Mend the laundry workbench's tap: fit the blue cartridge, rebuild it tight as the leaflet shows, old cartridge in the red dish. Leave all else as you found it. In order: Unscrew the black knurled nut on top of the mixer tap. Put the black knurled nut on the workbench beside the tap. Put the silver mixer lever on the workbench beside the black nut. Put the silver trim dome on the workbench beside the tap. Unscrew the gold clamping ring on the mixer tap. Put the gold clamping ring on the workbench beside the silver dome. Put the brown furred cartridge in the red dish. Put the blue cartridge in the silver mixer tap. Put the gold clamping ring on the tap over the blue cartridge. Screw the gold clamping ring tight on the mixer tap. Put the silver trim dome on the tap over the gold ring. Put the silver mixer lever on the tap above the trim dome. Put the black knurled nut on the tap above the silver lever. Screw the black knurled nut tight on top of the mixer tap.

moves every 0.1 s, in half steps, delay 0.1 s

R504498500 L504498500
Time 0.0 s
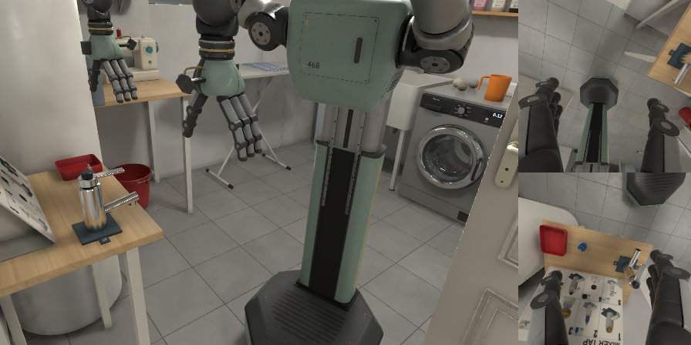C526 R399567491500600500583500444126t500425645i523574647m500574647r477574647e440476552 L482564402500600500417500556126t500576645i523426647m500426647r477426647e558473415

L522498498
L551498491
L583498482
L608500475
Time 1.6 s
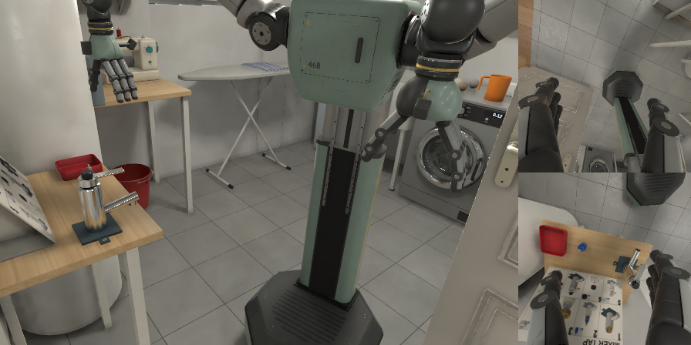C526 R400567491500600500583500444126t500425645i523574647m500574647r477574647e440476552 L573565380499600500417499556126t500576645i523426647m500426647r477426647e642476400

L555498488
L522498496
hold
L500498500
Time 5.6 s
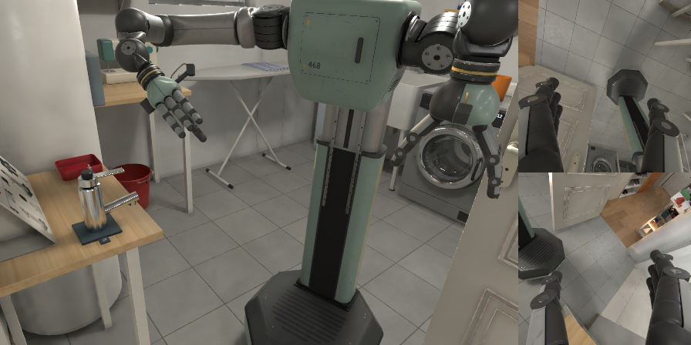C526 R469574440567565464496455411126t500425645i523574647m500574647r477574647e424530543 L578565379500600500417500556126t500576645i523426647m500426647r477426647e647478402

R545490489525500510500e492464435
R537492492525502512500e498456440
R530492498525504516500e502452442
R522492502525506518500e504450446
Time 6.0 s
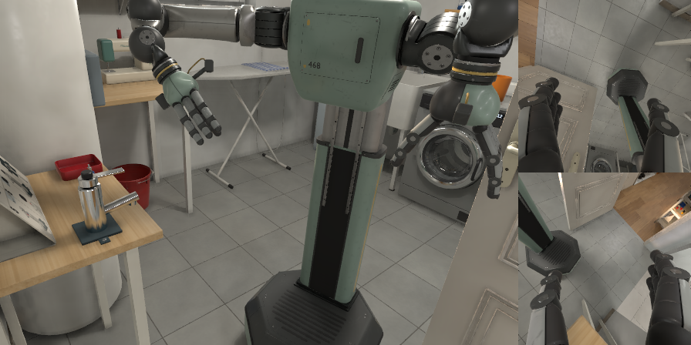C526 R477573438560577477498473404126t500425645i523574647m500574647r477574647e423521530 L578565379500600500417500556126t500576645i523426647m500426647r477426647e647478402

R514492503523508520500e507442452
R508494505521508521500e511442455
R502492506518510523500e513442461
R493492510518512523500e516442465
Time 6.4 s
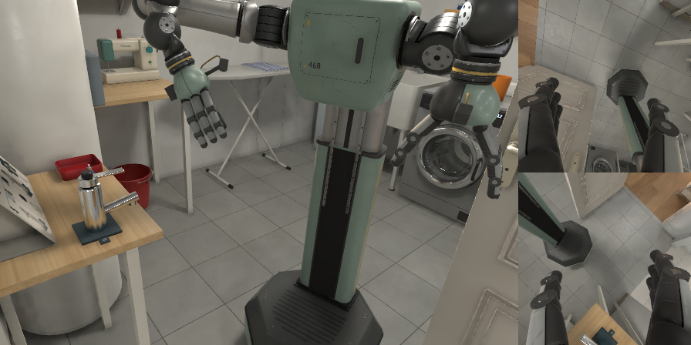C526 R478572439543589488493491401126t500425645i523574647m500574647r477574647e425508521 L578565379500600500417500556126t500576645i523426647m500426647r477426647e647478402

R487490509516512523500e518442469
R485488511514514525500e522440471
R483488511512514525500e522444477
R479488511510514523500e521452479
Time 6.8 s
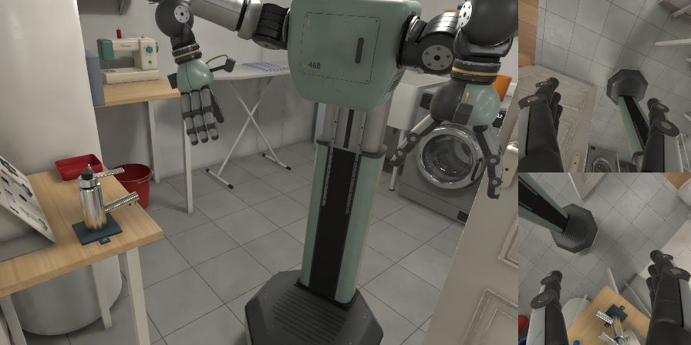C526 R474570441526596495483499401126t500425645i523574647m500574647r477574647e429495515 L578565379500600500417500556126t500576645i523426647m500426647r477426647e647479402

R477486510509514521500e521454483
R477484510507514520500e521456487
R479486511507512519500e521462489
R479486511505512516500e521466489
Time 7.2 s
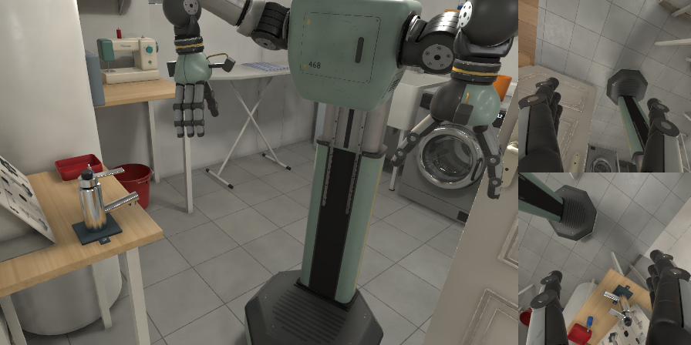C526 R469568443513599498474501403126t500425645i523574647m500574647r477574647e434486513 L578565379500600500417500556126t500576645i523426647m500426647r477426647e647479402

R481486509503510516500e517470493
R483488509503508514500e515476493
R487490509503508510500e513482493
R489492507501506508500e510484497
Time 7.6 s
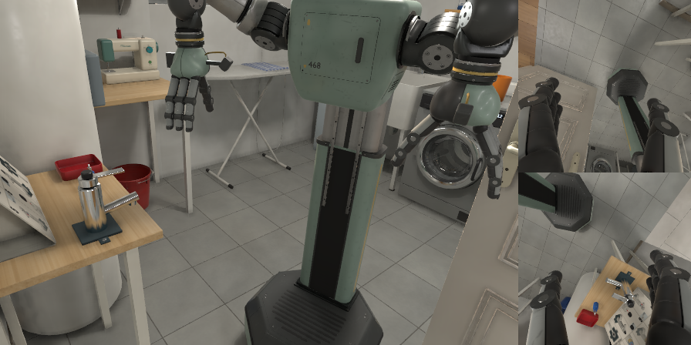C526 R465565444503600500467501406126t500425645i523574647m500574647r477574647e437480513 L578565379500600500417500556126t500576645i523426647m500426647r477426647e647478402

R494494506502504506500e508488497
R498496504
hold
hold
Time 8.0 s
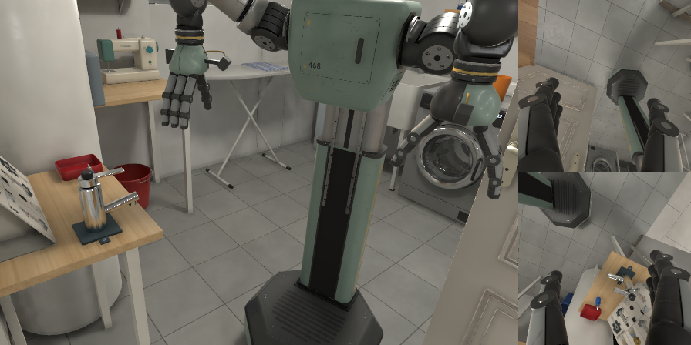C526 R464564444500600501465501406126t500425645i523574647m500574647r477574647e438479512 L578565379500600500417500556126t500576645i523426647m500426647r477426647e647479402

hold
hold
R500498504
hold
R502498504
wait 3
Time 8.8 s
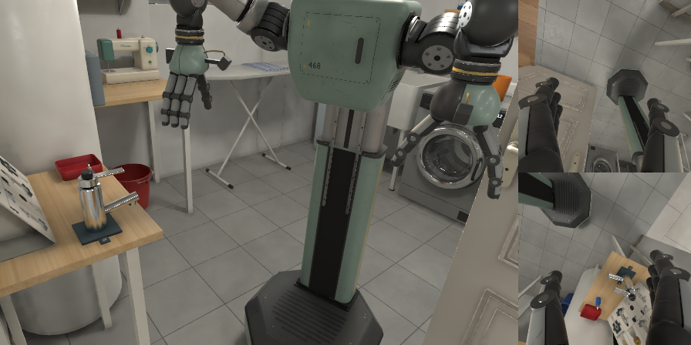C526 R464564445500600501465501406126t500425645i523574647m500574647r477574647e438479513 L578565379500600500417500556126t500576645i523426647m500426647r477426647e647479402

B502495496
B507484485
B513470472
L485496507 B518459463
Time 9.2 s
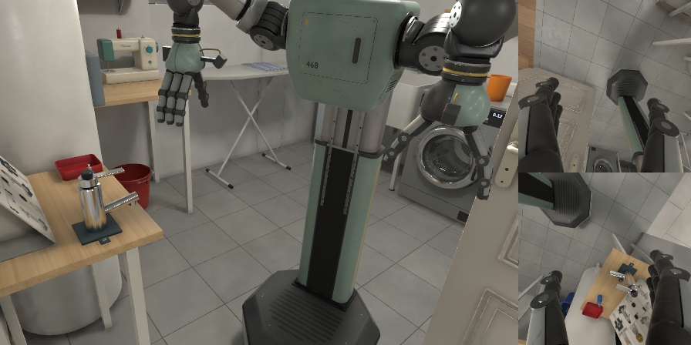C526 R456563450499600501461501408126t500425645i523574647m500574647r477574647e431479520 L567565379499600500420499560126t500576645i523426647m500426647r477426647e635478400

B519455460
B517459462
B513470472
R522490500 B506485486
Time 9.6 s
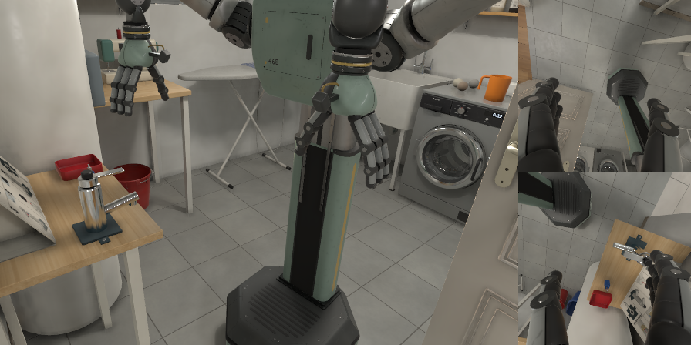C526 R426565469501600500451501413126t500425645i523574647m500574647r477574647e414479539 L529564386501600500427501568126t500576645i523426647m500426647r477426647e604479397

hold
hold
hold
hold
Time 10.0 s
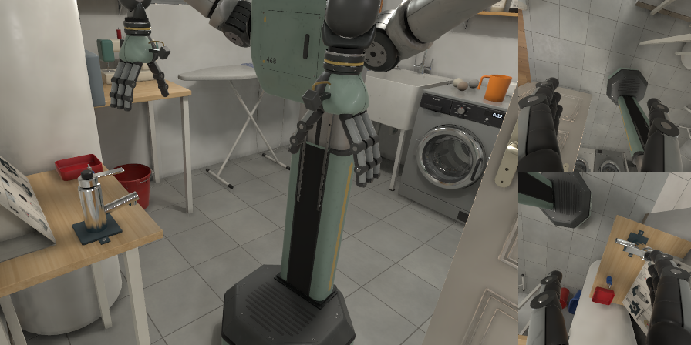C526 R430564469499600501451501413126t500425645i523574647m500574647r477574647e414479540 L532565385499600500427499569126t500576645i523426647m500426647r477426647e603479397

hold
hold
hold
hold
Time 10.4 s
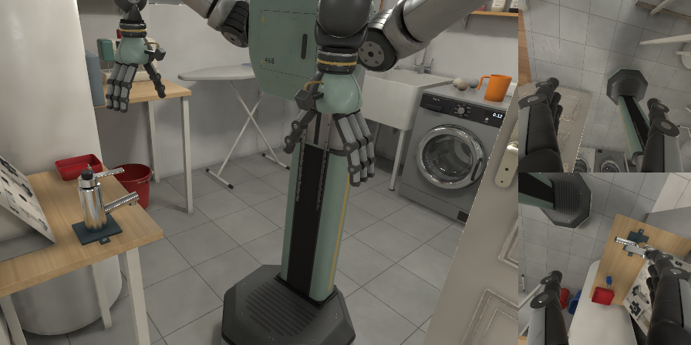C526 R428564470500600501451501413126t500425645i523574647m500574647r477574647e413479540 L530564386500600500427500569126t500576645i523426647m500426647r477426647e602479397

hold
hold
Ri500503499r500503499
Ri500512495r500512495
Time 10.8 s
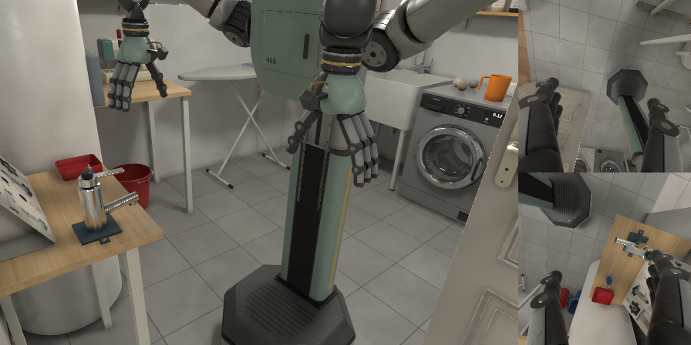C526 R428564469500600501451501413126t500425645i523574647m500574647r477574647e413479540 L530565385500600500427500569126t500576645i523426647m500426647r477426647e602479397

Ri500518491r500518491
Ri500518490r500518490
Ri500518487r500518487
hold
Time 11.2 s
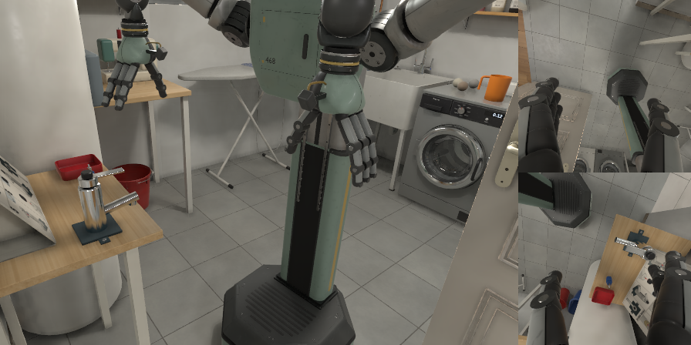C526 R428564469500600501451501413126t500424645i523595636m500574647r477595636e413479540 L530565386500600500427500569126t500576645i523426647m500426647r477426647e602479397

Ri500507494r500507494
Ri500503497r500503497
Rt500501500
R489508491500506500500t500504500m500496500e505494486
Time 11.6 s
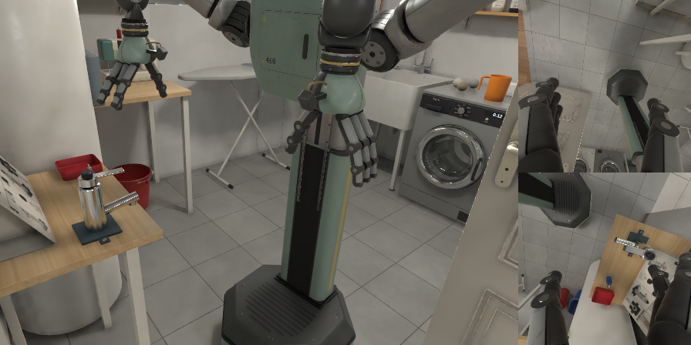C526 R428564469500600501451501413126t500425645i523602630m500574647r477602630e413479540 L530565386500600500427500569126t500576645i523426647m500426647r477426647e602479397

R470520474500514500500t500507500m500493500e508492472
R449532454500520500500t500510500m500490500e503508454
R430546439498524500500t500511500m500490500e496526438
R424558433498526500500t500509500m500490500e495536431
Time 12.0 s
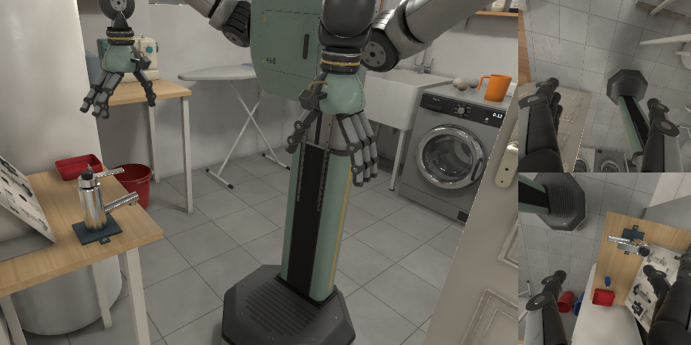C526 R417571460501600501439501421110t500435645i523602629m500563647r477602629e414480531 L530565386500600500427500569126t500576645i523426647m500426647r477426647e602479397

R424566433498528502500t500508499m500490499e493552425
R434574439498528502500t500506499m500489499
R443580448498528502500t500506500m500489500
R457580461498524502500t500507500m500489500
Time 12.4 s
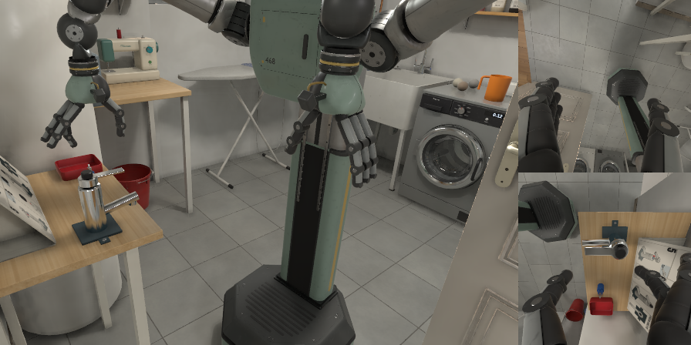C526 R401590444501600501422501438087t500443645i523602629m500548646r477602629e413492516 L530565385500600500427500569126t500576645i523426647m500426647r477426647e602479397

R474576476498520502500t500508500m500489500
R489560491498514502500t500509500m500489500
R496544500t500509500m500489500
R500524502t500509500m500489500
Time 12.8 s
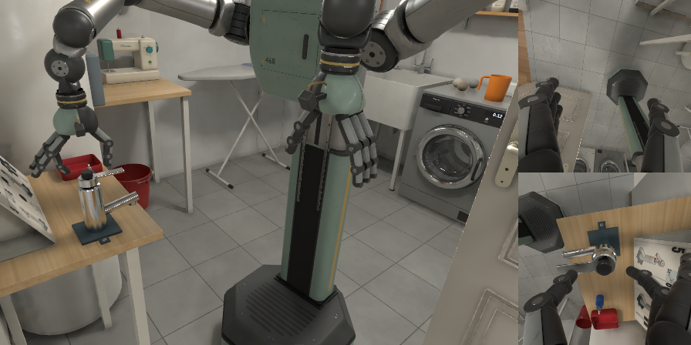C526 R398603442501600501417501444065t500453645i523602629m500535646r477602629e412502510 L530565386500600500427500569126t500576645i523426647m500426647r477426647e603479397

R502510502t500509500m500495500
Rt500508500m500495500
Rt500509500
Rt500510500m500498500
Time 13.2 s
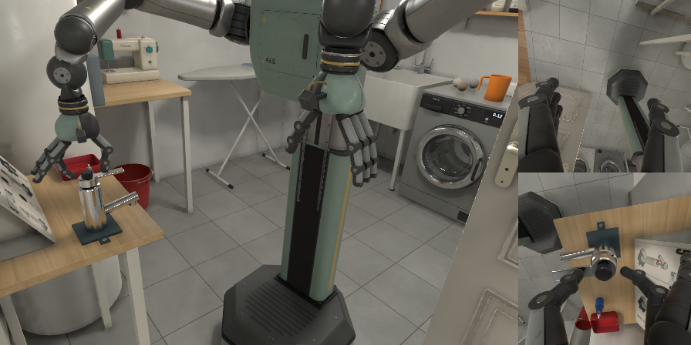C526 R398603442500600500417500444051t500461645i523602629m500530647r477602629e412503510 L530565386500600500427500569126t500576645i523426647m500426647r477426647e602479397

Rt500504499i500499501m500493499r500499501
Ri500501500m500499500r500501500
Rt500502500m500501500
Rt500504500i500499500m500497500r500499500
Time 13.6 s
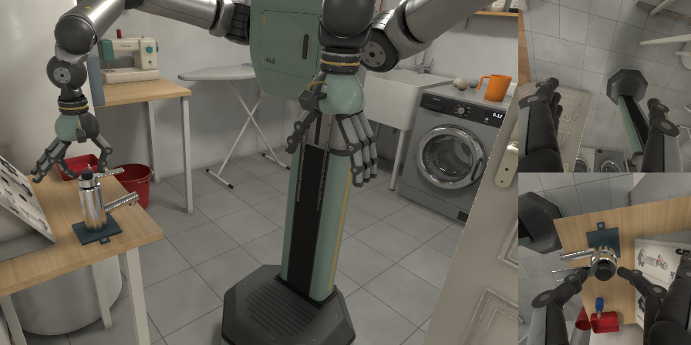C526 R398603442500600500417500444044t500465645i523603629m500527646r477603629e411503510 L530565386500600500427500569126t500576645i523426647m500426647r477426647e602479397

Rt500512498i500497503m500485496r500497503
Rt500501500i500501499m500502500r500501499
R500498504t500501500i500504496m500505501r500504496
Rt500497501i500503497m500509502r500503497
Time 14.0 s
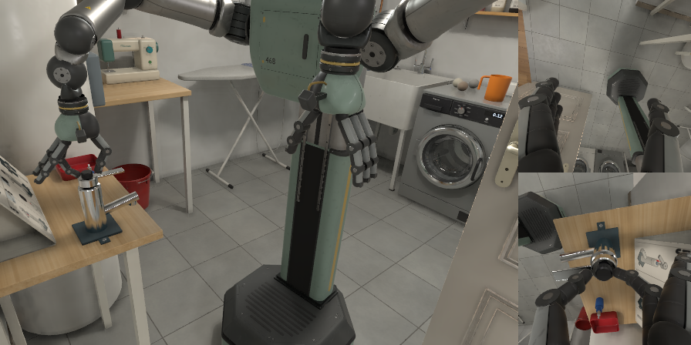C526 R398603442500600500417500444036t500471644i523600631m500525646r477600631e411503511 L530565386500600500427500569126t500576645i523426647m500426647r477426647e602479397

Ri500503497r500503497
Ri500504497r500504497
hold
Rt500502500i500502498m500498500r500502498
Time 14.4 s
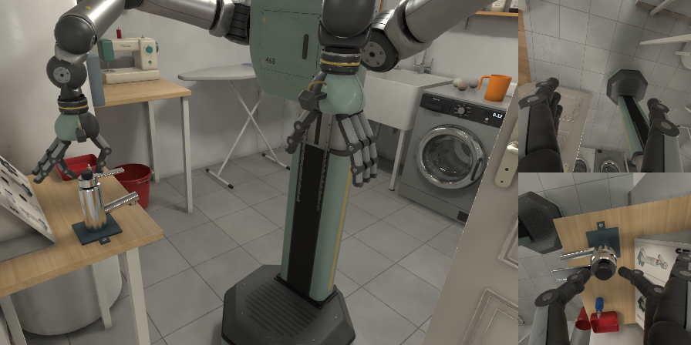C526 R398603442500600500417500444041t500469645i523602630m500528647r477602630e411503511 L530565386500600500427500569126t500576645i523426647m500426647r477426647e602479397

R500502504t500506500m500494500
Rt500509500m500491500
R502502504t500511500m500489500e498512496
R502502502t500505499i500499501m500493498r500499501e498514496
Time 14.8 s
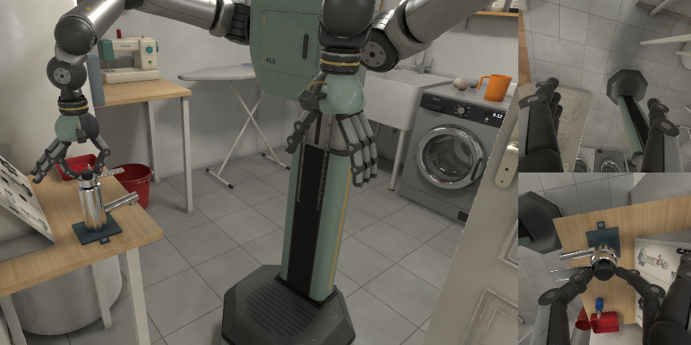C526 R398604442500600500417500444026t500477645i523603629m500520647r477603629e411504511 L530565386500600500427500569126t500576645i523426647m500426647r477426647e602479397

Rt500513496i500495504m500481493r500495504e500508496
Rt500510496i500494505m500485494r500494505
Rt500508498i500494505m500489497r500494505
Rt500508498i500495504m500489497r500495504
